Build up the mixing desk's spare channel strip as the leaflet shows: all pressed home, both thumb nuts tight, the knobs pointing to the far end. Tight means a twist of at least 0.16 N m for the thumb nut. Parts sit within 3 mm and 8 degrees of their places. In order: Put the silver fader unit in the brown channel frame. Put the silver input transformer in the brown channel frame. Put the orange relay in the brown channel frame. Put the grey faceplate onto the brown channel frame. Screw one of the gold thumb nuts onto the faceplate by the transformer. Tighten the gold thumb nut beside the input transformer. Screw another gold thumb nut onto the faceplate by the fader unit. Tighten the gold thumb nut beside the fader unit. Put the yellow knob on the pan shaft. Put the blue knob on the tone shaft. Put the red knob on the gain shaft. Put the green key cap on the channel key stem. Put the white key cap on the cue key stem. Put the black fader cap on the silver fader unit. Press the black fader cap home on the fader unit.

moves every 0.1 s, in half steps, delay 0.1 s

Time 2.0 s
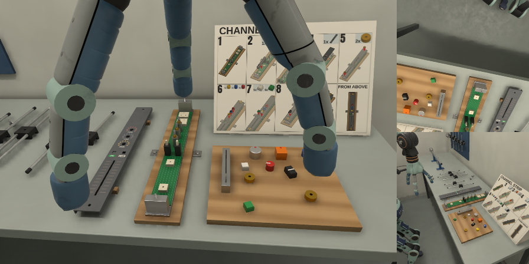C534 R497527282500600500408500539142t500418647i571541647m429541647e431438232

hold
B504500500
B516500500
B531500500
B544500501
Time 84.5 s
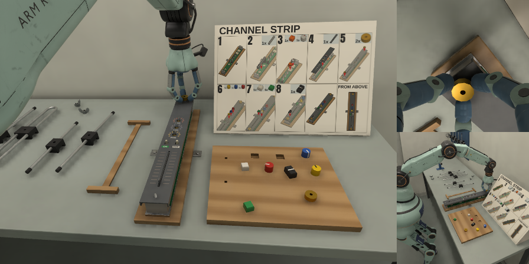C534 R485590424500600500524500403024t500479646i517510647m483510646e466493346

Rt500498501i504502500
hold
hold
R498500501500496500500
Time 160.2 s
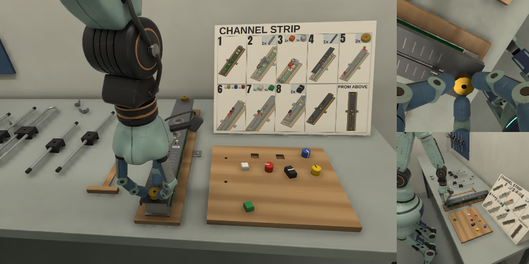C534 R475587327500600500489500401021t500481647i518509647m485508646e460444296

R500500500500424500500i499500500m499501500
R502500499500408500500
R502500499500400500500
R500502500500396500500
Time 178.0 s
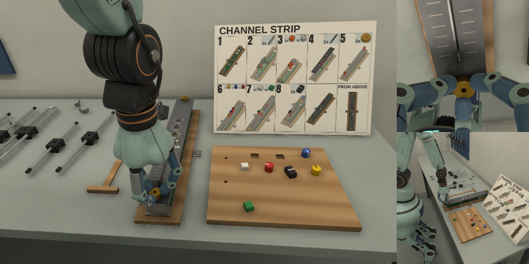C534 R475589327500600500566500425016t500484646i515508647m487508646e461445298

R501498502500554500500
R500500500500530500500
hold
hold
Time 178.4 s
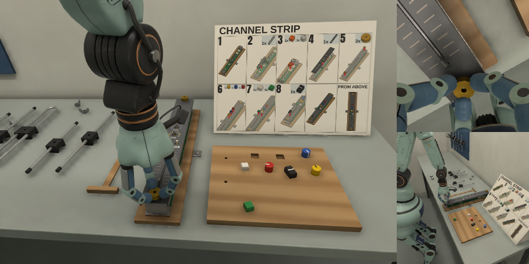C534 R475589327500600500532500405016t500484646i515508647m487508646e461446299

Rt500506497i491495495m508496496
R500498500t500502499i497498499m503499499
Rt500499500i501500500m499501500
R501498502t500497500i502501500m497502500
Ri502501500
hold
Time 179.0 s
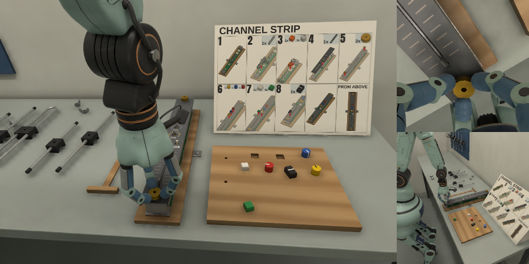C534 R475589327500600500532500405022t500482646i517509647m484510647e461445298

R499498498
R499492498t500499500m499500500
R500488500500496500500
R500492500500474500500m499500500
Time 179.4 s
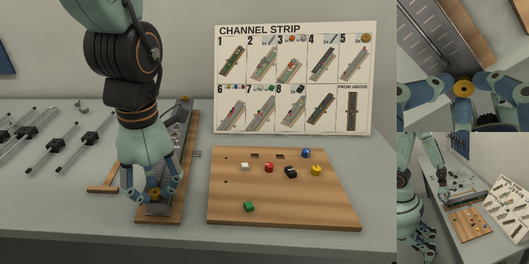C534 R475588327500600500533500406024t500480646i518510647m483510646e460445297

R500498500500446500500
R500500500500420500500
R500500500500402500500
R500500500500396500500
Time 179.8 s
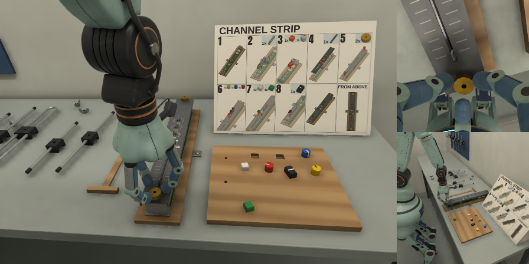C534 R475587327500600500572500430025t500480646i518510647m483510646e460444296

R500500500500394500500
R500500500500394500500
R500500500500394500500
R500500500500396500500
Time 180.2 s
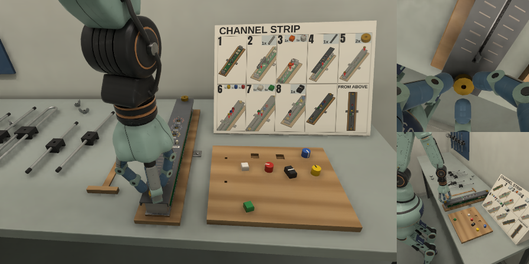C534 R475587327500600500600500503025t500480646i518510647m483510646e460444296

R500500500500394500500
R500500500498394501500
R500500500498396501500
R500500500500394500500
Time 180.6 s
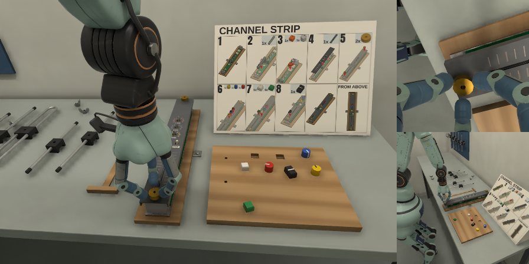C534 R475587327500600500569500573025t500480646i518510647m483510646e460444296

R502500499500392500500
R500500500500392500500
R500500500500392500500
R500500500500394500500
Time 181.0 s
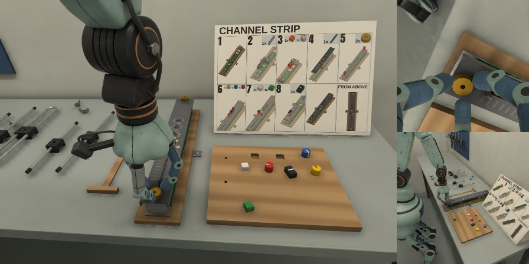C534 R475587327500600500505500600025t500480646i518510647m483510646e460444296

R500500500500394500500
R500500500500396500500
R500500500500394500500
R500500500500396500500
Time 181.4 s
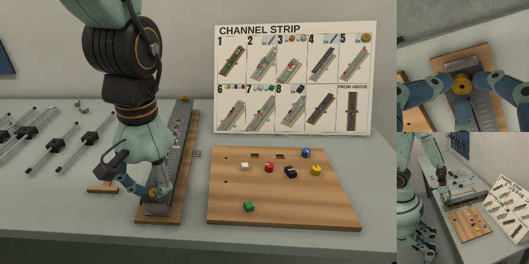C534 R475587327500600500425500566025t500480646i518510647m483510646e460444296

R500500500500394500500
R500500500500392500500
R500500500500392500500
R500500500500394500500
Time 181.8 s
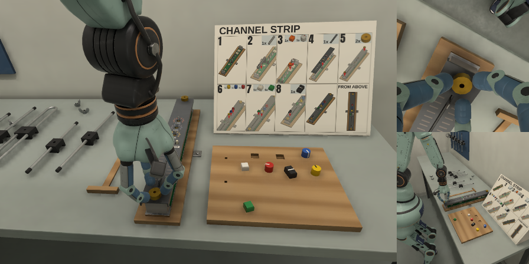C534 R475587327500600500400500503025t500480646i518510647m483510646e460444296

R500500500500396500500
R500500500500410500500
R500500500500430500500
R500504500500460500500
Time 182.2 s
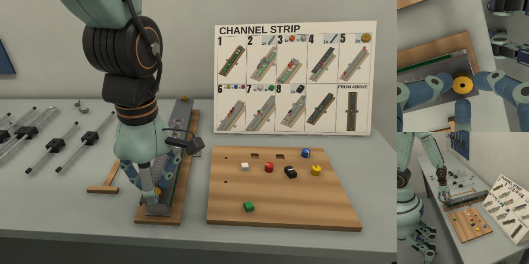C534 R475587327500600500429500430025t500480646i518510647m483510646e460444296

R500508500
R500510500
R500508500
hold
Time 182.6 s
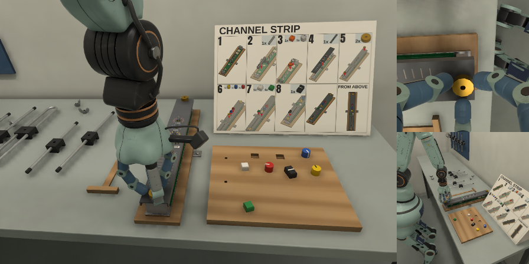C534 R475589327500600500437500422025t500480646i518510647m483510646e461445298

hold
hold
Rt500505500i494497499m504498500
hold
Rt500502500m504498500
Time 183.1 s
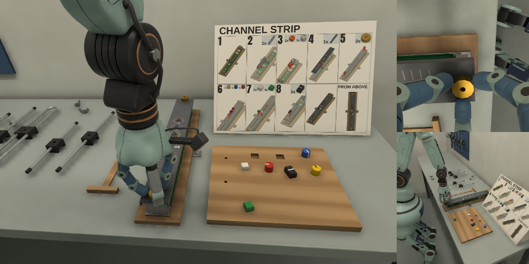C534 R475589327500600500437500422021t500481647i516509647m484509647e461445298

Rt500499499i499500499m504497500
Rt500504499i495498498m503498499
R500502500t500509497i490494495m508496496
Rt500510496i488493494m509495494
hold
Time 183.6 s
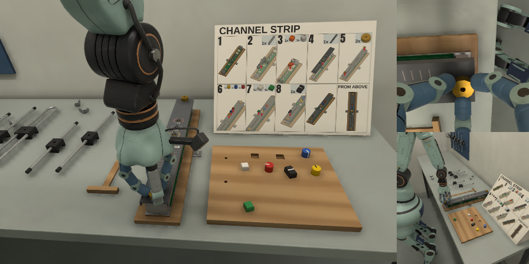C534 R475589327500600500437500422017t500483647i515508647m486508646e461445298

hold
hold
R500500500500520500500
R500500500500542500500
R500500500500562500500
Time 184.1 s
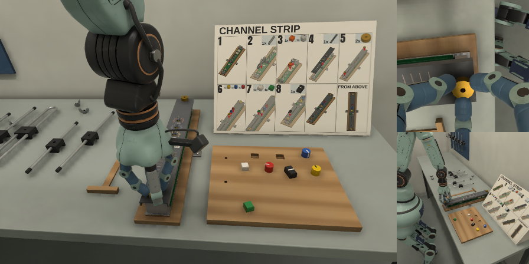C534 R475589327500600500426500433017t500483646i515508647m487508646e461446298

R500500500500574500500
R500500500500580500500
R498500501500582500500t500510496i486494493m511493494
R498500501500582500500t500511495i485493492m512492493
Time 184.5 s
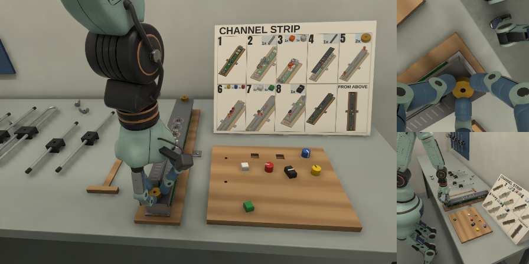C534 R475589327500600500403500477017t500483646i515508647m487508646e461446298

R500500500500582500500i484493492
R500500500500582500500m512492493
R497500499500582500500
R498500501500582500500
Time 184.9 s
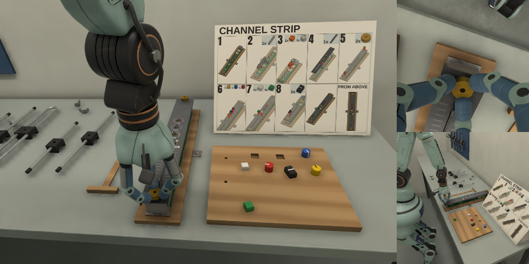C534 R475589327500600500407500537017t500483646i515507646m487508646e461446298

R500500500500582500500
R500498500500582500500
R500498500500582500500
R498500501500582500500
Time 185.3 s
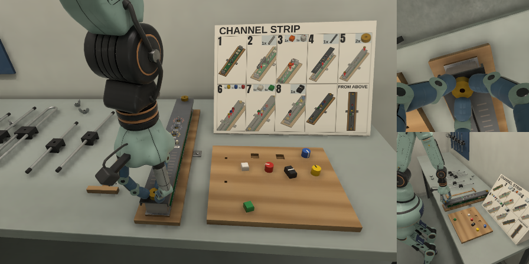C534 R475589327500600500445500584017t500483646i514507646m486508646e461445298

R498500501500582500500
R500500500500582500500
R500500500500582500500
R499500498500584500500
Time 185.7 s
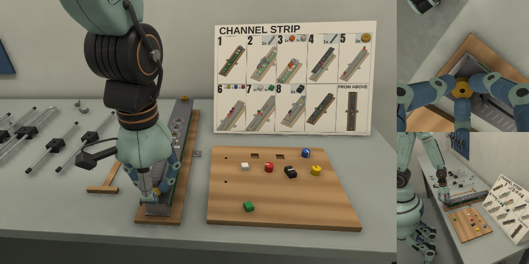C534 R475589327500600500512500599017t500483646i514507646m486508646e461446299

R499498498500582500500
R500498500500580500500
R500500500500582500500
R500500500500582500500
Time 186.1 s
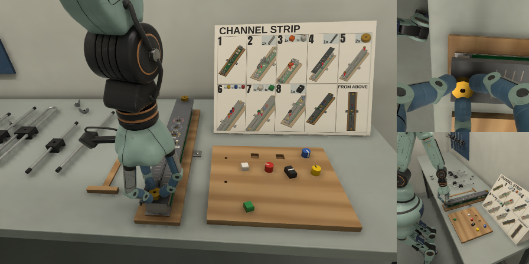C534 R475589327500600500566500575017t500484646i514508647m486508646e461446299

R500500500500582500500
R500500500500582500500
R500500500500580500500
R498500501502580499500
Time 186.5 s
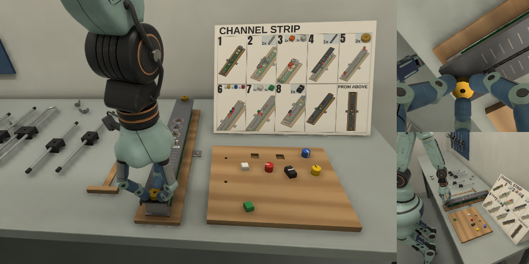C534 R475589327500600499595500530017t500484646i514508647m486508646e461446299

R497500499502582499500
R499500498500582500500
R500500500500582500500
R500500500500580500500m514490492
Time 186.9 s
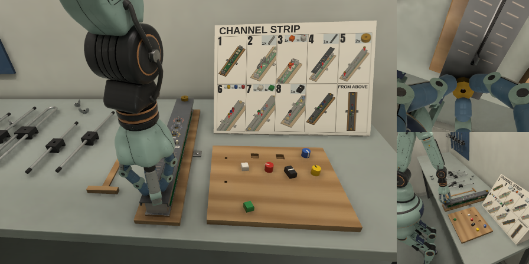C534 R475589327500600500593500463017t500484646i514508647m486509646e461446299

R500500500500582500500
R500500500500582500500
R497500499500578500500
R497498499500568500500
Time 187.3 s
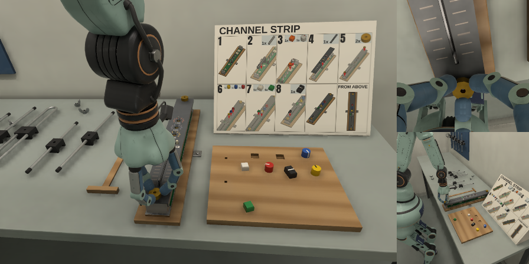C534 R475589327500600500555500417017t500484646i514508647m486508646e461446299

R499498498500554500500
R500500500500530500500
hold
hold
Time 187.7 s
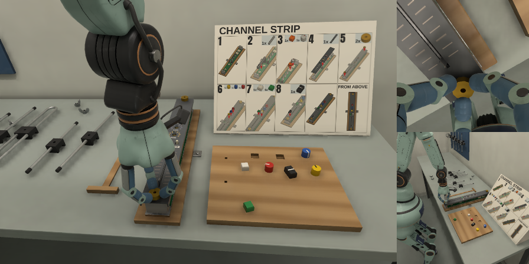C534 R475589327500600500532500405016t500484646i515508647m486508646e461446299

Rt500507497i490496495m508494495
Rt500502499i497499499m503498499
R499498498t500499500i501500500m499500500
Rt500497500i503501500m497501500
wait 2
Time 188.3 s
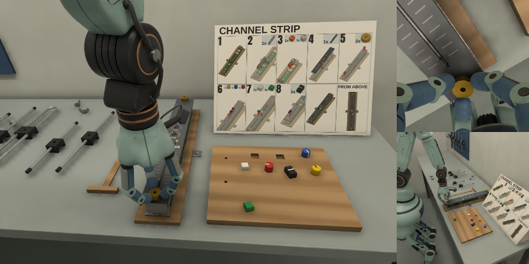C534 R475589327500600500533500406022t500481647i517509647m484509646e461445298

R500498500i500501500
R500492500i500501500
R500488500500496500500t500499500
R500492500500474500500m499501500
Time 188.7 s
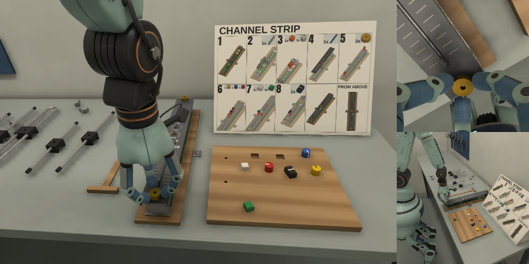C534 R475588327500600500534500406024t500480646i518510647m483510646e460445297

R500496500500446500500
R498500501500420500500
R498500501500404500500
R500500500500396500500
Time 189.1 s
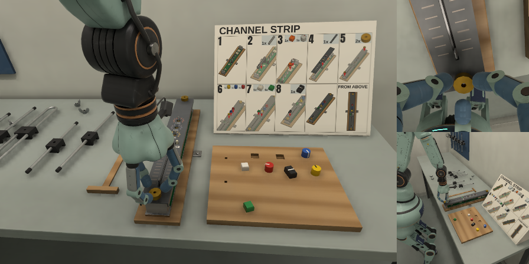C534 R475587327500600500578500438025t500480646i518510647m482510646e460444296

R500500500500394500500
R500500500500394500500
R500500500500394500500
R500500500500392500500
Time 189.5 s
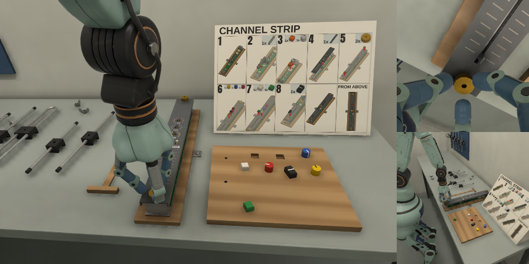C534 R475587327500600500599500511025t500480646i518510647m482510646e460444296

R500500500500392500500
R500500500500392500500
R500500500500394500500
R501500502498396501500
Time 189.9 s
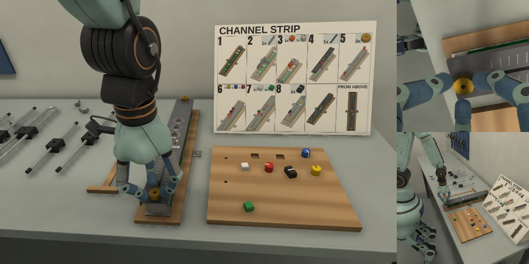C534 R475587327500600500561500579025t500480646i518510647m482510646e460444296

R501500502498394501500
R500500500500392500500
R500500500500392500500
R500500500500392500500
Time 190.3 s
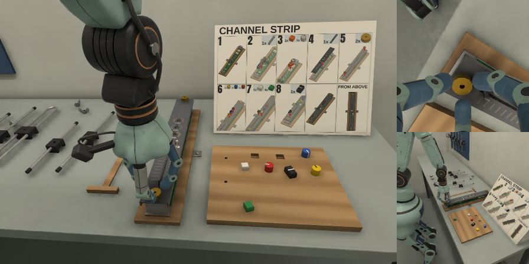C534 R475587327500600500486500599025t500480646i518510647m482510646e460444296

R500500500500392500500
R500500500500394500500
R500500500500392500500
R500500500500394500500
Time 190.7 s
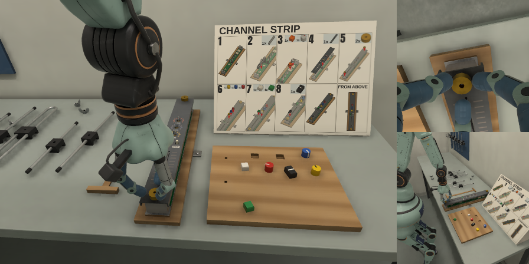C534 R475587327500600500419500559025t500480646i518510647m482510646e460444296

R500500500500392500500
R500500500500392500500
R500500500500396500500
R500500500500394500500
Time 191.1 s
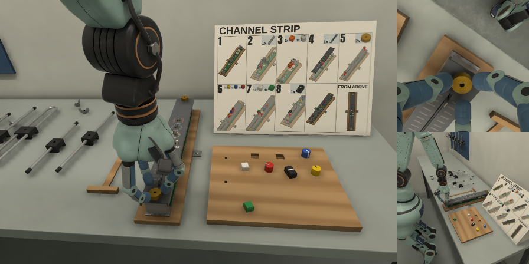C534 R475587327500600500400500493025t500480646i518510647m482510646e460444296

R500500500500396500500
R500500500500410500500
R500500500500432500500
R500504500500460500500
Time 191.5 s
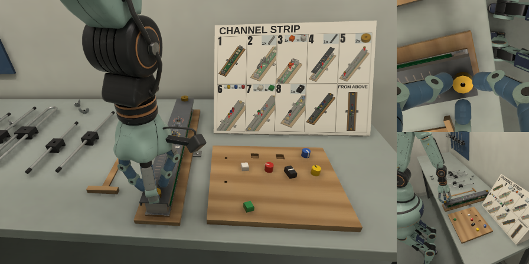C534 R475587327500600500433500426025t500480646i518510647m482510646e460444296

R500508500
R500510500
R500510500
hold
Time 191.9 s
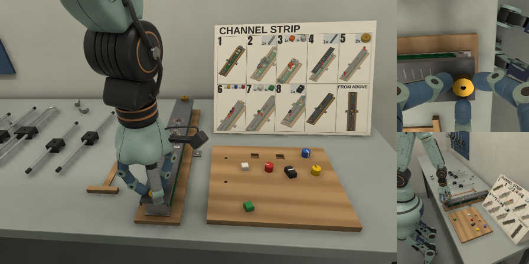C534 R475589327500600500437500422025t500480646i518510647m482510646e461445298

hold
hold
Rt500505500i495497499m504498500
hold
Rt500505500i495498500m504498500
